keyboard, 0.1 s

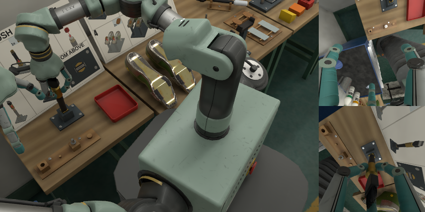R -334 750 664, 0 100 -1, 20 1 98, 21, tips 0 -19 147, 15 9 147, -17 10 147. L -329 559 411, 0 100 0, 56 0 83, 142, tips 0 82 147, 71 -41 147, -71 -41 147. Base. Camera 895, -1 78 62, 100 1 0

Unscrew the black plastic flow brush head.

R> q11 x15 middle 1 0 -1
